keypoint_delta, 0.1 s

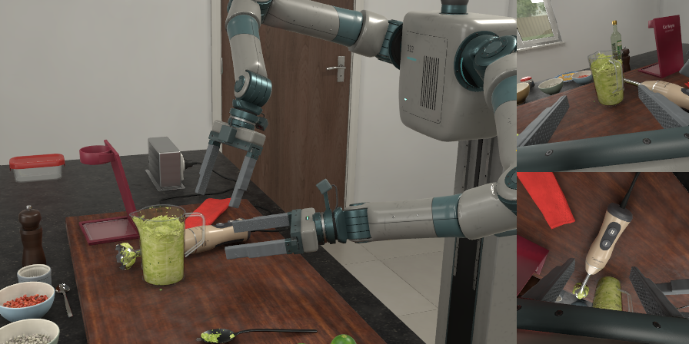R -90 514 1495, -31 91 -27, 73 5 -68, 101. L -42 539 1299, -98 17 7, 7 0 100, 128. Camera 682, 0 29 96, 100 -1 0

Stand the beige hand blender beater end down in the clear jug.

R497515494506503519476495491 L500500500
